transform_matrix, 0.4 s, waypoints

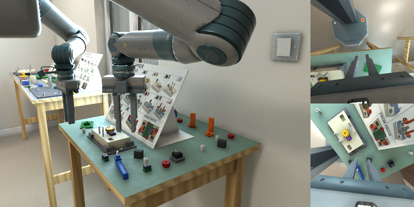R 334 -148 95, 1 0 -100, 77 -64 0, 36. L 239 163 56, 0 0 -100, -5 100 0, 28. Base. Camera -1 -801 367, 55 80 -25, 83 -56 0
right matrix: 0.642 0.767 0.005 0.334 0.767 -0.642 -0.001 -0.148 0.003 0.004 -1.000 0.095; gripper: 0.036
left matrix: -0.999 -0.046 0.000 0.239 -0.046 0.999 -0.001 0.163 0.000 -0.001 -1.000 0.056; gripper: 0.028
base: 0.000 0.000 0.000

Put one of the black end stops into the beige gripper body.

right matrix: 0.102 0.995 0.002 0.335 0.995 -0.102 -0.003 -0.266 -0.002 0.002 -1.000 0.058
left matrix: -0.999 -0.046 0.000 0.239 -0.046 0.999 0.000 0.162 0.000 0.000 -1.000 0.056
